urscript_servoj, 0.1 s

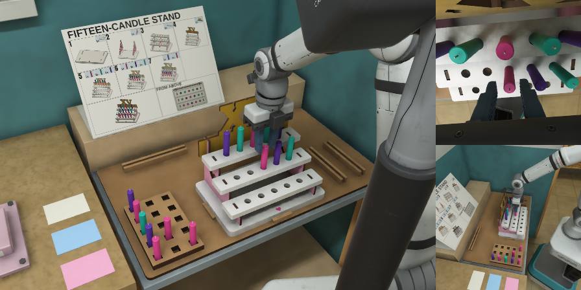R joints -20 12 117 0 51 -4, 469 146 982, 1 0 -100, 40 -91 0, 29. Torso joints 455. Base. Camera -337 339 1609, 79 -7 -61, -8 -100 1
servoj([-0.3447, 0.2135, 2.0366, -0.0022, 0.8865, -0.0695])
rq_move(187)
set_torso([0.455])
set_base([0.000, 0.000, 0.0000])

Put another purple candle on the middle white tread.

servoj([-0.3794, 0.1831, 2.0187, -0.0025, 0.9353, -0.0349])
